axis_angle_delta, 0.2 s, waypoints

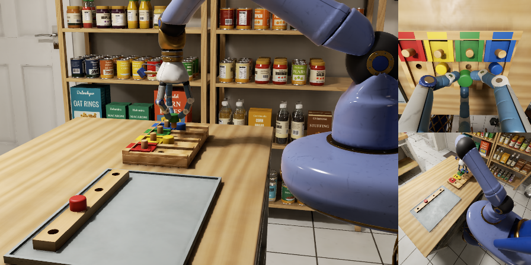R 540 -255 97, 0 1 -100, -50 -87 -1, 25, tips 0 -19 146, 18 11 146, -19 11 146. Base. Camera 227 916 384, 19 -94 -27, -98 -20 0

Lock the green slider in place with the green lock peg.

position: 0.0 -0.9 -1.6; rotation: -0.77 -0.61 -0.20 0.3; gripper: 1.0; thumb: 0.0 1.5 -0.7; index: -1.9 -1.1 -1.0; middle: 1.9 -1.1 -1.0
